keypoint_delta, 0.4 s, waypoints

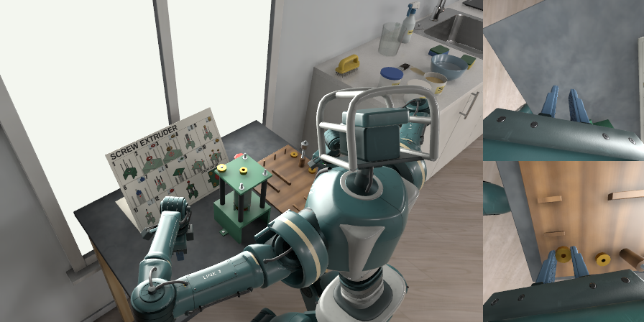R 335 1055 1035, -1 100 1, -74 -1 67, 27. L -164 1006 675, -1 100 1, -13 -1 99, 22. Base. Camera 1090, 1 68 73, 100 -2 0

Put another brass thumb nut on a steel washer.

R492417499481500517520501479 L500500500 B500500500
